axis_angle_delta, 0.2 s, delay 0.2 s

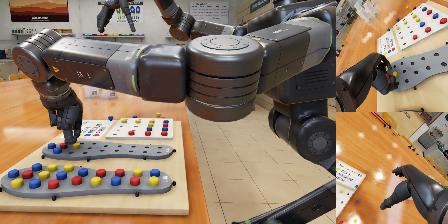R 582 -117 323, 0 0 -100, 100 0 0, 96, tips 15 -12 123, 21 106 124, 4 106 125, -13 107 122, -28 104 102. L 594 252 35, 0 0 -100, -22 98 0, 11, tips 17 -29 106, 18 -65 107, 6 -44 68, -10 -41 61, -21 -39 55. Camera 345 770 230, 6 -97 -22, -100 -6 1

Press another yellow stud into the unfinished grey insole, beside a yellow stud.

right position: 0.0 0.0 0.0; rotation: 0.53 -0.84 0.15 0.1
left position: -1.3 -4.8 1.6; rotation: 0.00 0.01 1.00 11.2; thumb: 0.0 0.0 0.0; index: -0.1 -0.1 0.0; middle: 0.0 0.1 0.6; ring: 0.0 0.0 0.3; little: 0.0 0.0 0.4
